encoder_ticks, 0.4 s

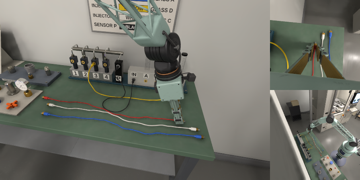R joints 51 52 83 -24 29 60, 612 -821 28, 4 -36 -93, -100 3 -5, 12. Torso joints 129. Base. Camera 160 -681 508, 78 11 -61, 16 -99 3
2627,2637,2995,1778,2381,2735,12,129,0,0,2048

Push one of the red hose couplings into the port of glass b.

2629,2623,2998,1803,2382,2680,0,129,0,0,2048
